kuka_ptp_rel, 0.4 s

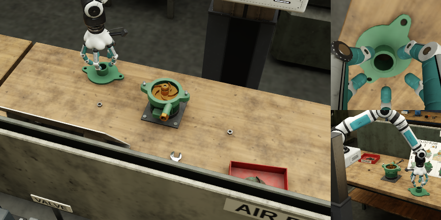R joints 58 55 91 0 33 -32, 364 -482 77, 0 0 -100, 90 -44 0, 62, tips 0 -39 147, 38 -12 146, 23 31 146, -23 32 147, -38 -12 146. Torso joints 830. Base. Camera 1366 54 1090, -62 -17 -76, -27 96 1

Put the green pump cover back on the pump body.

PTP_REL {A1 0.33, A2 2.54, A3 -1.50, A4 -0.02, A5 -0.99, A6 -0.58}
GRIP(62.2)
